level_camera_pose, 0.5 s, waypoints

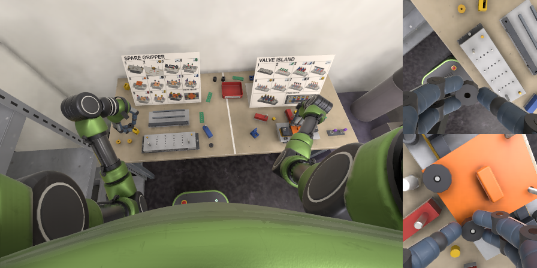R 517 873 453, -3 100 -9, -36 -10 -93, 16, tips 0 -17 144, 12 12 146, -12 20 147. L -289 643 317, 0 100 0, 60 0 80, 14, tips 0 16 145, 12 -15 147, -12 -15 146. Base. Head -4 67. Camera 965, 0 92 39, 100 0 0
R629718363497600491464490407016t500500500i500500500m500500500 L428661329500600500560500580014t500500500i500500500m500500500 B500500500 E500500

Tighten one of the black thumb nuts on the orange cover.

R628718363497599490465490407033t500492501i500518500m500505500 L427661329500600500560500580000t500489496i500511496m500508497 B500500501
